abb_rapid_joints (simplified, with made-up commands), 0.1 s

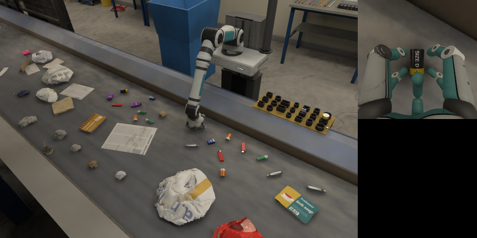R joints -10 61 85 -9 58 -48, 544 57 26, -37 -20 -91, 36 87 -34, 51, tips 0 -47 146, 44 -15 147, 19 27 147, 13 -17 93, -31 -11 147. Torso joints 796. Base. Camera 1488 843 1189, -53 -53 -66, -65 76 -8
MoveAbsJ [-10.4,61.0,85.4,-8.8,57.5,-48.1], v10, fine, tool0;
g_MoveTo 51.3;
Set_thumb [0.0,-47.1,146.4];
Set_index [44.4,-14.6,146.9];
Set_middle [19.2,26.6,146.6];
Set_ring [12.8,-16.7,93.2];
Set_little [-31.1,-10.5,147.2];
Set_torso [796.4];
Set_base [0.0,0.0,0.0];

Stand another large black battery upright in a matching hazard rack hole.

g_MoveTo 48.2;
Set_thumb [0.0,-47.3,147.1];
Set_index [44.4,-14.7,146.8];
Set_middle [16.2,22.6,147.7];
Set_ring [12.6,-16.9,93.7];
Set_little [-26.1,-8.6,148.2];
